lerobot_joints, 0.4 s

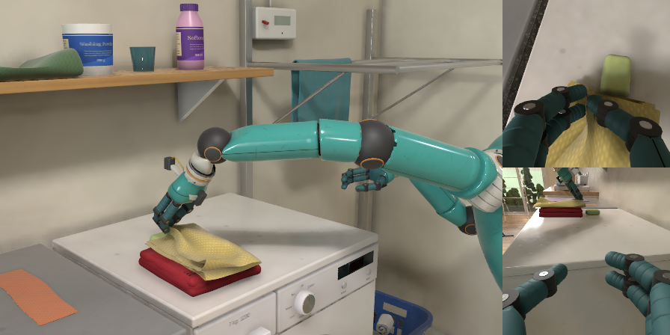R joints 64 15 -21 116 60 -60 68, 472 150 922, 20 96 -17, 98 -19 8, 39, tips 0 -28 145, 12 28 146, -12 28 147. L joints -20 119 20 43 -30 53 -128, 552 741 936, 59 10 -80, 12 -99 -3, 0, tips 0 9 147, 12 -8 148, -12 -7 148. Torso joints 333. Camera -362 1394 1317, 69 -69 -23, -71 -71 0
{"right_j1.pos": 63.9, "right_j2.pos": 14.5, "right_j3.pos": -20.8, "right_j4.pos": 116.1, "right_j5.pos": 60.0, "right_j6.pos": -60.1, "right_j7.pos": 67.6, "right_grip.pos": 31, "right_thumb_x.pos": 0.0, "right_thumb_y.pos": -28.4, "right_thumb_z.pos": 145.0, "right_index_x.pos": 11.5, "right_index_y.pos": 27.6, "right_index_z.pos": 146.3, "right_middle_x.pos": -11.5, "right_middle_y.pos": 27.9, "right_middle_z.pos": 146.6, "left_j1.pos": -19.9, "left_j2.pos": 119.5, "left_j3.pos": 20.5, "left_j4.pos": 42.8, "left_j5.pos": -29.9, "left_j6.pos": 53.1, "left_j7.pos": -127.7, "left_grip.pos": 0, "left_thumb_x.pos": 0.0, "left_thumb_y.pos": 9.2, "left_thumb_z.pos": 146.7, "left_index_x.pos": 11.5, "left_index_y.pos": -7.6, "left_index_z.pos": 147.9, "left_middle_x.pos": -11.5, "left_middle_y.pos": -6.7, "left_middle_z.pos": 147.8, "t1.pos": 333.2}

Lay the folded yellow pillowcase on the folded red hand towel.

{"right_j1.pos": 64.0, "right_j2.pos": 14.5, "right_j3.pos": -20.8, "right_j4.pos": 116.1, "right_j5.pos": 60.0, "right_j6.pos": -60.1, "right_j7.pos": 67.6, "right_grip.pos": 31, "right_thumb_x.pos": 0.0, "right_thumb_y.pos": -28.5, "right_thumb_z.pos": 145.0, "right_index_x.pos": 11.5, "right_index_y.pos": 26.8, "right_index_z.pos": 146.2, "right_middle_x.pos": -11.5, "right_middle_y.pos": 27.1, "right_middle_z.pos": 146.5, "left_j1.pos": -21.5, "left_j2.pos": 120.1, "left_j3.pos": 21.1, "left_j4.pos": 41.1, "left_j5.pos": -28.3, "left_j6.pos": 53.7, "left_j7.pos": -128.8, "left_grip.pos": 0, "left_thumb_x.pos": 0.0, "left_thumb_y.pos": -3.7, "left_thumb_z.pos": 141.3, "left_index_x.pos": 11.5, "left_index_y.pos": 2.7, "left_index_z.pos": 143.4, "left_middle_x.pos": -11.5, "left_middle_y.pos": 3.8, "left_middle_z.pos": 143.4, "t1.pos": 333.2}
